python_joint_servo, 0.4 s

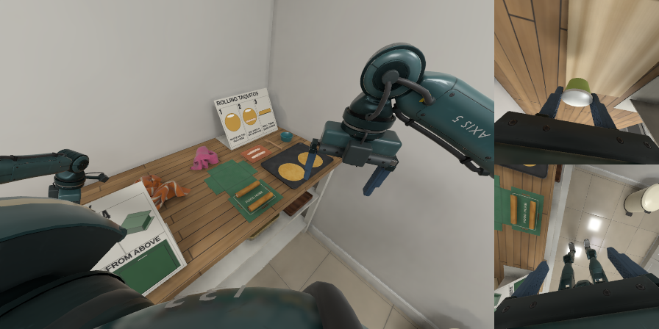R joints 87 19 -65 100 -88 114 -100, 414 -46 330, 0 0 -100, 0 -100 0, 110. L joints 59 94 -94 70 81 -77 -47, 171 730 89, -44 23 -87, -46 -89 0, 50. Torso joints 505. Base. Camera 108 33 583, 71 30 -64, 39 -92 0
right.servo_j([1.525, 0.331, -1.136, 1.739, -1.543, 1.992, -1.737])
right.gripper.move(0.110)
left.servo_j([1.032, 1.646, -1.640, 1.219, 1.406, -1.351, -0.821])
left.gripper.move(0.050)
torso.move(0.505)
base.move(0.000, 0.000, 0.000)

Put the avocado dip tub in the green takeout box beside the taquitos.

right.servo_j([1.524, 0.333, -1.136, 1.739, -1.543, 1.991, -1.739])
left.servo_j([1.053, 1.644, -1.599, 1.278, 1.374, -1.421, -0.770])
left.gripper.move(0.044)
